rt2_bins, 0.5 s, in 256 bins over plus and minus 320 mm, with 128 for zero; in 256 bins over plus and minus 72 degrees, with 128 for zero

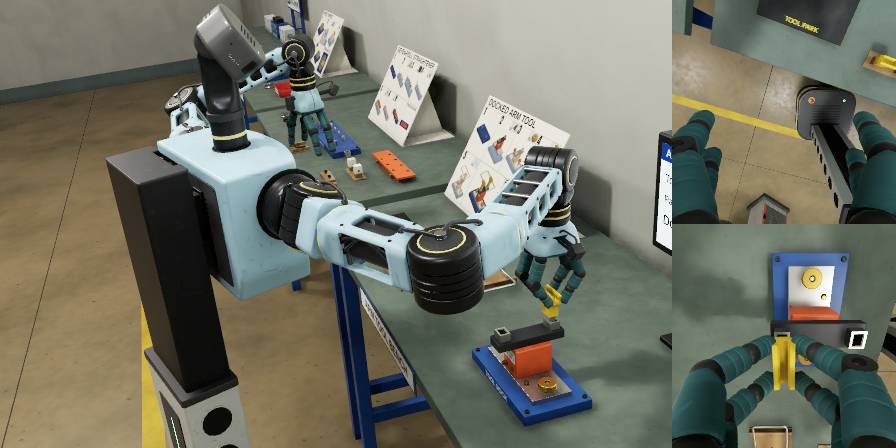R 401 -412 168, 0 1 -100, -95 30 0, 11, tips 19 -14 130, 19 13 131, -19 14 130, -19 -14 131. L 380 327 281, 0 0 -100, 0 -100 0, 112, tips 19 66 131, 19 -66 131, -19 -66 131, -19 66 131. Base. Camera -408 -1186 807, 44 80 -40, 85 -52 -12

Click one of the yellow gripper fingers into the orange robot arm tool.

0 127 128 124 128 128 128 255 128 128 128 128 128 128 128 128 128 128 128 128 128 128 128 128 128 128 0 128 128 128 128 128 128 128 128 128 128 128 128 128 128 128
